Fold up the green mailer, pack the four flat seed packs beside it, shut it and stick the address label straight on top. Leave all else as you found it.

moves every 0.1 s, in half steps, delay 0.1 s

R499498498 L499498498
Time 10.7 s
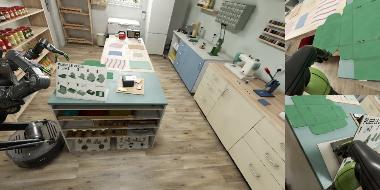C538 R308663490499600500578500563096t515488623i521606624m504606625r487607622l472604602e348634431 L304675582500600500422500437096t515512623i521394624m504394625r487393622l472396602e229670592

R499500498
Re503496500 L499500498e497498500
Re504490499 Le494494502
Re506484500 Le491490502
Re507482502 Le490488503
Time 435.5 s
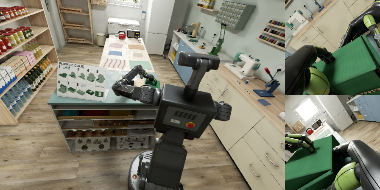C538 R562694506417522551550489586096t515488623i521606624m504607626r487607622l472604602e660674438 L541684525522597505403523490094t511517621i524409625m506407625r490459561l479460555e470655460

Lt499509496i500501500m500501500
Lt500502499m500502500
Lt500498501
Lm500502500
hold
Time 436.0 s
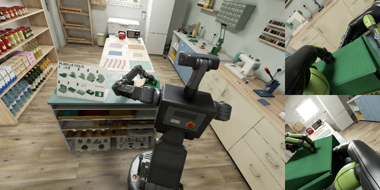C538 R562694506416522550549489586096t515488623i521605625m504607626r487607622l472604602e660673438 L541684525522597505403522490096t510525617i524409625m506406625r490459561l479460555e470655460

Ri501499500
hold
hold
L499506498499500496500
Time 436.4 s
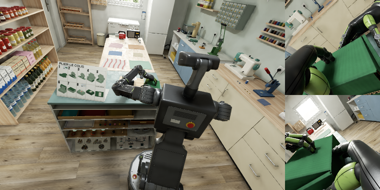C538 R562694506416522550549489586096t515488623i521605624m504607626r487607622l472604602e660673438 L541684525522597505403522490096t510524617i524409625m506406625r490459561l479460555e470655460

Ri500499501 L499512498499500490500i500500501
L496518498498500486500
Ri500499500 L496524498499500483500i500501500e497514487
L497524500499500483500
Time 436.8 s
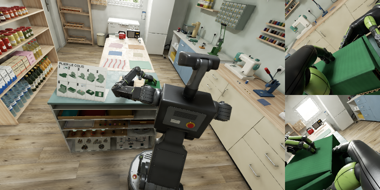C538 R562693506416522550549489586096t515488623i521605624m504607626r487607622l472604602e660673438 L541687525534594504407534490096t510524617i524408626m506407625r490459561l479460555e470658457

L499524498499500483500
L499522498499500483500
Ri500496501 L499522498497500484500
Ri500495502 L500522497497500487500
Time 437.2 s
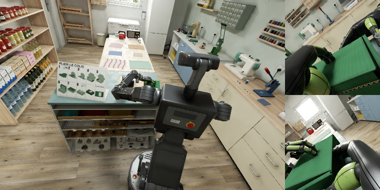C538 R562693506416522550549489586096t515488623i521605624m504607626r487607622l472604602e660673438 L541690525547588503413547489096t510525617i524408625m507406624r490459561l479460555e471663455

Ri500493502 L500520497498500488500
Ri500493502 L500512497499500490500
L502510496499500496500
Ri500493502 L502508496m500503500
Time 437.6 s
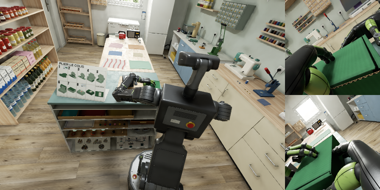C538 R562693506416522550549489586096t515488623i521603625m504607626r487607622l472604602e660673438 L541692525555584503417555489096t510525617i524408625m506406625r490459561l479460555e472666454

Ri500492502
Ri500492502
Ri500492502
Ri500492502
Ri500492502 L503508497500500506500
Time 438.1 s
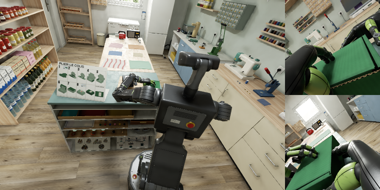C538 R563693506417522551550489586096t515488623i521601626m504607626r487607622l472604602e660673438 L541693525555584503417555489096t510525617i524408625m506406624r490459561l479460555e472666454

L506510498501500510500
L507508496500500513500
Ri500494501 L507510496499500514500
Lm500502501
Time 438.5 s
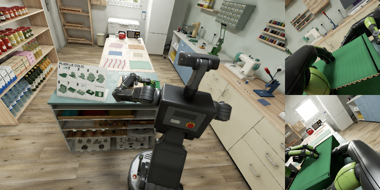C538 R562693506417522551550489586096t515488623i521599626m504607626r487607622l472604602e660673438 L541693525550586504414550489096t510525617i524409625m507407624r490459561l479460555e472665454

hold
Lt502499501m500501501
Ri500493502 Lt501500500
R500498497 L506510498
R508490494i500494501 L505498496
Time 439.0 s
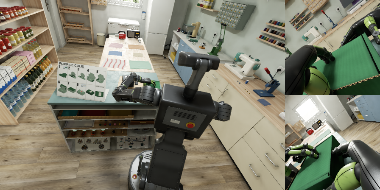C538 R563693506417522551550489586096t515488623i521598626m504607626r487607622l472604602e660673438 L541693525550587504414550489096t511525617i524409625m507406624r490459561l479460555e472665454

R515476490 L503480497
R519456492505496493500i501498500 L497452497501492504500t500498501
R519442494510492487500i501507499 L490430498504484502500
R515432495511488482500i500511498e532444522 L480428496504480499500t500499501
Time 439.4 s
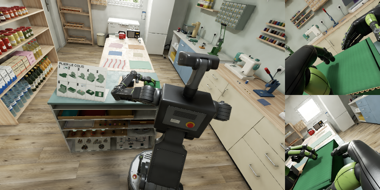C538 R566685505416524549546484587096t515488623i521596627m504607626r487607622l472604602e666668439 L541684525548587507414548484096t512524618i524410625m507408625r490459561l479460555e468661453

R510430497511488482500i500509498 L473432496505478496500
R506440498508492485500i500505498 L473446499505482496500
R504456499507494489500 L479462500504488499500
R503476500 L490478498503494500500
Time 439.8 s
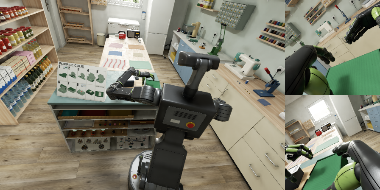C538 R567673505416531545537473589096t515488623i521605624m504607626r487607622l472604602e671658443 L535673525548586516418551475096t512523618i524410625m507408625r490459561l479460555e461656448

R503492497502498499500 L500492497500498500500
L502498499
R502498499
Rt500504502i500492502m500495500r500495500l501497502 L500498497500498500500t503484506i500505500m500506501r500501505l500501505
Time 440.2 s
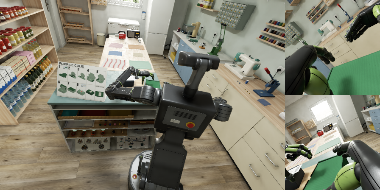C538 R567672505416531544536473589096t515488623i521606624m504607626r487607622l472604602e671657443 L535672526548586517418551474096t512523618i524410625m507408625r490459561l479460555e460656447

R501496502503498497500i500490501 L496496495502492499500t503478506e488490489
R501494507506496492500t500506501i500492501r500495500l500497502 L490494495504486499500i500504500m500505501l500501504
R502494512508492485500t500506501i500495500m500496500r500495500l500498501 L488492495506480498500t501484501i500504500m500505500
R502494514510488481500i500495500m500496500r500495500l500497502 L482492494507474496500t501488500i500503500
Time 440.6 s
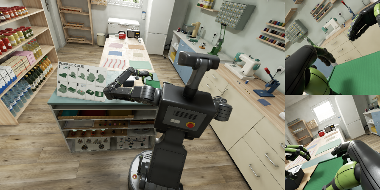C538 R567672506416534543533468589091t515493624i521596625m504602626r487601622l472601604e671656444 L533672525547585522421552468073t515502624i524415625m507414626r490460566l479461560e458654445

R503492519513488481500i500495500m500496500r500495500l500496502 L480492496507470496500t500495500i500501500m500501500
R503492519513488481500i500495500m500496500r500495500l500496502 L480492496506468495500t500492500i500505499m500505499r500499499l500500499
R501492517512488480500i500495500m500496500r500495500 L480492498507470496500t500496500i500501500m500501500r500499500l500500499
R501492517512490480500t500500499i500495500m500495500r500495500l500496502 L482494497507472496500t501490500i500504500m500504499
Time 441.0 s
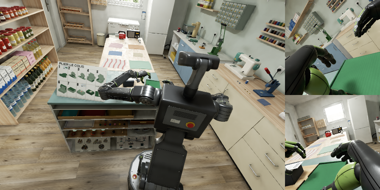C538 R567671510418542539519456588080t515497625i521589625m504596626r488594622l472596607e672650446 L528670526543582537431556454057t515491624i524419625m507419625r490460565l479461559e451648436

R500494513510492484500t500503500i500495500m500495500r500495500l500496502 L487496498506476498500t500499500i500498500m500498500l500500501
R501496507508494488500t500504500i500495500m500495500r500495500l500496501 L490496498504480499500t500501500i500498500
R501498507507494489500t500504500i500495500m500495500r500495500l500496501 L492496499504482499500
R501496507505494490500t500503500i500495500m500495500r500495500l500496500 L495496497503486497500
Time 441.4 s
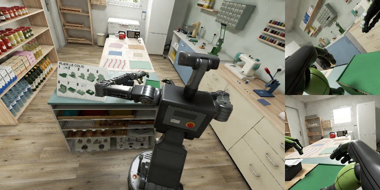C538 R567671514422550537507448585070t515501625i521582625m504589626r488587621l473587610e672643449 L524670526536580548442560444056t515488624i524418625m507417625r490459566l479461560e446636432

R501496507506494492500t500503500i500495500m500495500r500495500 L498496494503488497500
R502496509508494491500t500503500i500495500m500495500r500495500l499501499 L495498497503486497500e501528486
R502496509507494489500t500503500i500495500m500495500r500495500l499503498 L493498498503484497500e504542483
R501494510508492488500t500503500i500495500m500495500r500495500l499503498 L492496499506480498500e510562478
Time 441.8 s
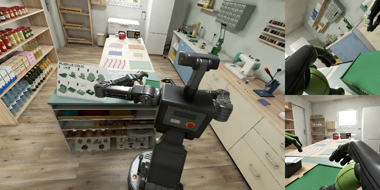C538 R567671516424554536499444583060t515505625i521576625m504583626r488581622l473583611e672641450 L523669526533578553449562440056t515489624i524418625m507417625r490459566l479461560e446641429

R500494513510490484500t500503500i500495500m500495500r500495500l499503498 L489498499507474496500
R502492514510490481500t500504500i500495500m500495500r500495500l499508498 L486500502507470496500
R503492516512490480500t500504500i500495500m500495500r500495500 L483500501506470498500
R501492517513488481500t500504500i500495500m500494500r500495500 L486502502507470496500
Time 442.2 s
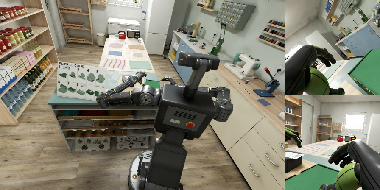C538 R567670520429561534484439577049t515509625i521569625m504576626r488574622l472588610e671635452 L519670527523574563464566434056t515489624i524418625m507417625r490459566l479461560e453661422

R500492516513488481500t500504500i500495500m500494500r500495500 L486506502507468496500
R502492514512488480500t500505500i500495500m500494500r500495500 L486508502507468496500
R502492514512488480500t500506500i500495500m500494500r500495500 L488510502507470496500
R500494516513490481500t500506500i500495500m500494500r500495500 L488514502506470498500
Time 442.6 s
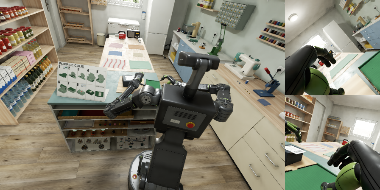C538 R567669524435568534468435569037t515514625i521563625m504569626r488568622l472590609e669630454 L515672528509570571483571432056t515489624i524418625m507417625r490459566l479461560e467681417

R500494516513490481500t500506500i500495500m500494500r500495500 L490514503509470498500
R500492516512488480500t500506500i500495500m500494500r500495500 L488516505509468498500
R500492516512488480500t500506500i500494500m500494500r500495500 L488520505507468496500
R500492516513488481500t500506500i500494500m500494500r500495500 L488520505507470496500
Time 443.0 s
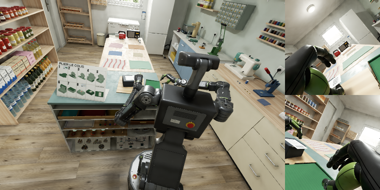C538 R567668528443574535452435560022t515522625i521557626m504561626r488561622l472590609e666626456 L511676530494566575501575434056t515489624i524418625m507417625r490459566l479461560e487694414

R503494516513488481500t500506500i500494500m500494500r500495500 L490520506507470496500e591534493
R502494514511490482500t500506500m500494500r500495500 L491520505506472498500e578524496
R501494510508492485500t500507499m500494499r500495500 L495516504504478499500e558516500
R500496506505494490500t499506499m500495499r500495500 L497510503504484499500
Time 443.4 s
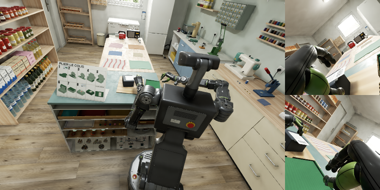C538 R568668531451579537439438550008t516529625i521551626m504553626r488555622l472590609e664624457 L509681532480563575516577439056t515489624i524418625m507417625r490459566l479461560e504700413

Rt499506500r500496500
Rt500504500r500497500 Le500498503
Rt500504500
Rt500505500
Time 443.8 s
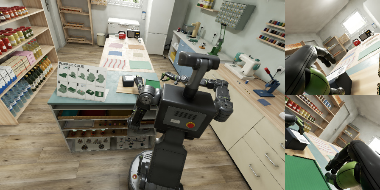C538 R568668532451579537438439549000t515535624i521551626m504550625r488551622l472590609e663625457 L508681532478563575518578440056t515489624i524418625m507417625r490459566l479461560e506700413

Li497510500m497509501
Rt500504500 L502498499i499506501m496506502
Rt500505500 Li500510500m498511499
Rt500503499i500498499 Li500511499m500512498
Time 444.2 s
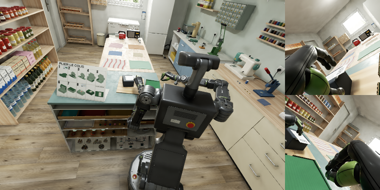C538 R568668532451579537438439549000t515540625i521551626m504550625r488551622l472590609e663625457 L508681532478563575518578440049t515489624i523425626m503425626r490459566l479461560e506700413

Rt501513495i499492497m500497499 Li500511499m501512497
Rt503523489i499486494m500494497l501499500 Li499510499m500510498
Rt505531483i498482491m501491495l501498501 Li499510498m500510497
Rt505529484m501492496 Li499510498m500510498
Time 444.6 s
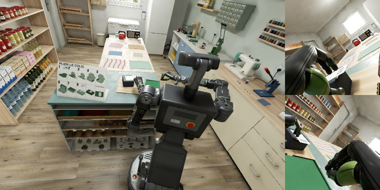C538 R568668532451579537438439549000t515545622i523549625m504549624r488551622l473589609e663625457 L508681532478563575518578440034t515489624i522440624m504440623r490459566l479461560e506700413

Rt505527486l500498501 Li499510497m501510497
Rl500499500 Li499510497m501509497
Rt505525486 Li499509497m501507497
Rl500501500 Lm500504498
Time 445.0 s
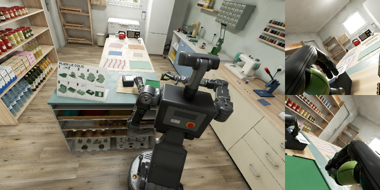C538 R568668532451579537438439549000t514547622i522551625m505549625r488550622l473586610e663625457 L508681532478563575518578440022t515489624i520453621m505452619r490459566l479461560e506700413

Rl500503499 Li500502499
L500498500
L497500508500498500500e490498513
L493500519e484496524
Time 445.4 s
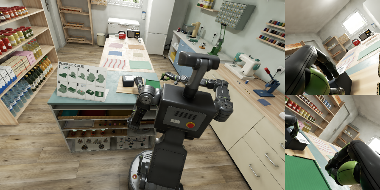C538 R568668532451579537438439549000t514547622i522551625m505549625r488550622l472586610e663625457 L508681533477563575518578440020t515489624i520455620m505453618r490459566l479461560e505700414

L490502532500496500500e487494534
L488504539500494500500
L488504539500494500500
L487502537500496500500
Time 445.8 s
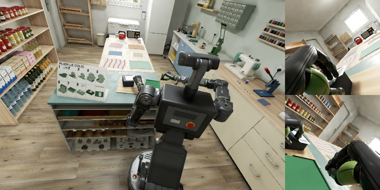C538 R568668532451579537438439549000t514547622i522551625m505549625r488550622l472586610e663625457 L505683541475563573520578441020t515489624i520455620m505453618r490459566l479461560e505699422

L487502537
L487502534
L491502526
L496500517
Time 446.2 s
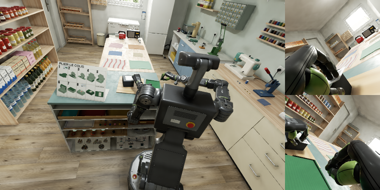C538 R568668532451579537438439549000t514547622i522551625m505549625r488550622l472586610e663625457 L502684549474563573521578441020t515489624i520455620m505453618r490459566l479461560e505698428

L500498506
hold
hold
hold
Lt501487500
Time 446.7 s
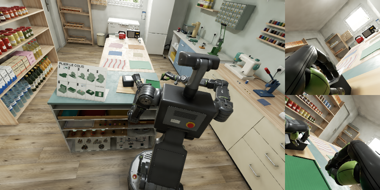C538 R568668532451579537438439549000t514547622i522551625m505549625r488550622l472587610e663625457 L502684550474563573521578441020t515489624i520455620m505453618r490459566l479461560e505698429

Lt501486502
Lt501486501
Lt501485500
Lt502485499
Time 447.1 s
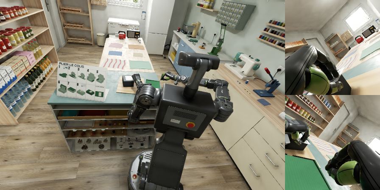C538 R568668532451579537438439549000t514547622i522551625m505549625r488551622l472587610e663625457 L502684550474563573521578441003t516472626i520455620m505453618r490459566l479461560e505698429

Lt501488499
Lt501486498i500501500m500501500
Lt501484496i500502499m500503499
Lt501482494i500504498m501504498
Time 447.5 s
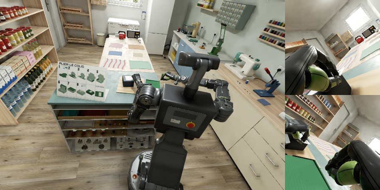C538 R568668532451579537438439549000t514547622i522551625m505549625r488551622l472587610e663625457 L502684550474563573521578441000t517463626i521453621m504452619r490459566l479461560e505698429

Lt500481492i499505497m501506497
Lt499483492i499507496m500508496
Li499509495m499509495
hold
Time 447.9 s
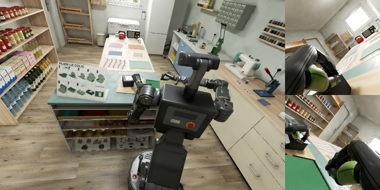C538 R568668532451579537438439549000t514547622i522551625m505549625r488551622l472587610e663625457 L502684550474563573521578441000t517464625i520455619m507452619r490459566l479461560e505698429

L500494497
L499488496
L497484497t498495500i501499501m499501499
L496482495t498492499m499501498
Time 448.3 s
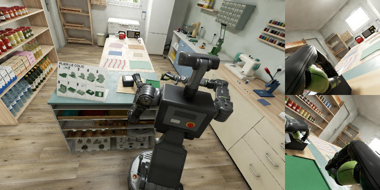C538 R568668532451579537438439549000t514547622i522551625m505549625r488551622l472587610e663625457 L502683550474563573521578441000t516464625i519455619m506453619r490459566l479461560e504697429

L495482497t498489498i501499501m499501497
L495480497t499486497m499503497e487494509
L495478497t500485495i501504498
L493480498t500484494i500507496m500506497
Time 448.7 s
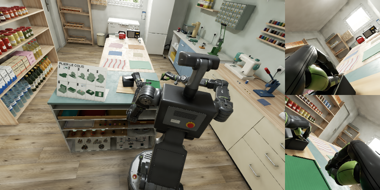C538 R568668532451579537438439549000t514547622i522551625m505549625r488551622l472587610e663625457 L501679550474563573521578441000t514462626i521451622m504452618r490459566l479461560e502696430

L492478497
L490478498
hold
L500494497
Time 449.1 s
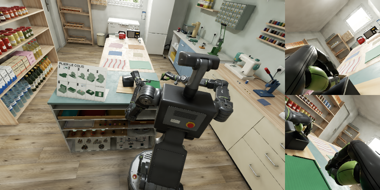C538 R568668532451579537438439549000t514547622i522551625m505549625r488551622l472587610e663625457 L499676550474563573521578441000t514462625i520452621m504453618r490459566l479461560e499695432

Lt498498498i500504498m501501500
Lt498496497i500507496m501502500
L502494499t498494497i499509495m501503500
L505476496t499491497i499510495m500503500
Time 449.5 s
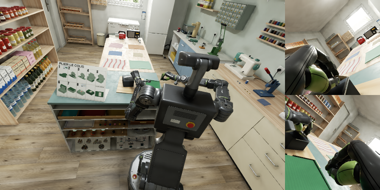C538 R568668532451579537438439549000t514547622i522551625m505549625r488551622l472587610e663625457 L499675550474563573521578441000t514465624i520455619m505454619r490459566l479461560e499695432

L509460492t500486496m500503499
L512464487501508502500t502482495
L517472483501518502500
L520480480501526502500
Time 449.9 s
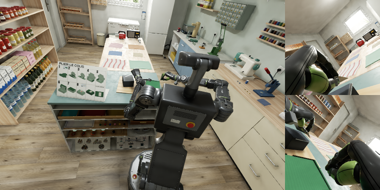C538 R568668532451579537438439549000t514547622i522551625m505549625r488551622l472587610e663625457 L501669548479562575517578440000t513464625i519455620m505454619r490459566l479461560e495694432

L521488482501530502500
L523492483501532502500t501493499i501499500m499500498
L525492484501532502500t502490497m499500497
L525492484502532499500t503487497i501500499
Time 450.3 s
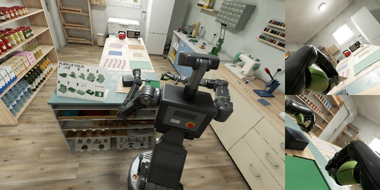C538 R568668532451579537438439549000t514547622i522551625m505549625r488551622l472587610e663625457 L507667545496562579501579438000t514463625i520453620m504452618r490459566l479461560e481688428

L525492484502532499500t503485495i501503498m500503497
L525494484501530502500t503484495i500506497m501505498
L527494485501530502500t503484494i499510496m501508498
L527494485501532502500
